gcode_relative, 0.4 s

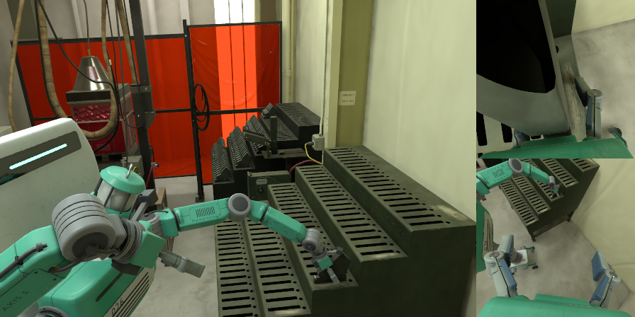R 417 -239 1629, 27 69 -68, 92 -39 -3, 116. L 721 572 1009, 44 17 -88, 35 -94 0, 65. Base. Camera 700 -746 2025, -27 90 -33, 96 27 -5

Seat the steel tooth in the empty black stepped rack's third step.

T1 G91 G1 X0.0 Y0.3 Z0.0
T2 G91 G1 X-21.7 Y-8.2 Z40.5 A0.0 B0.0 C0.0 S64.5
